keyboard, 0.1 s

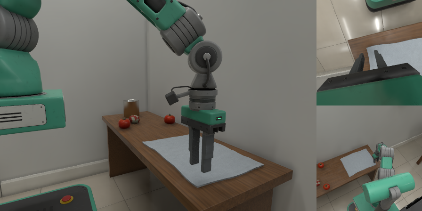R 106 225 444, 0 100 0, -46 0 89, 35. Camera 288, 0 17 99, 100 1 0

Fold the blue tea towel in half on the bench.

> f2
